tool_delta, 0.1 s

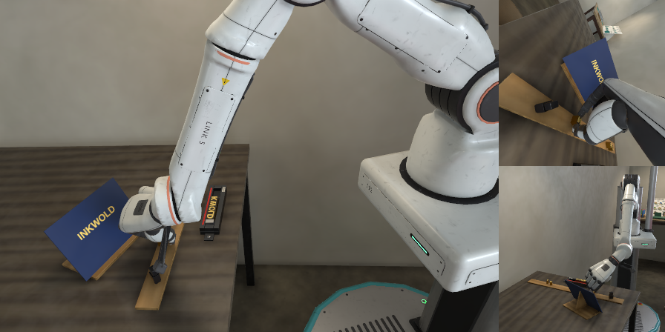R -248 626 629, 11 88 46, -95 -3 30, 7, tips 22 47 177, 22 88 178, 9 62 105, -14 57 94, -30 55 85. Camera 663, -3 56 83, 100 5 0

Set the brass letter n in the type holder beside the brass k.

R500500500500500500493t499506500i500495500m500501500r500500500l500500500
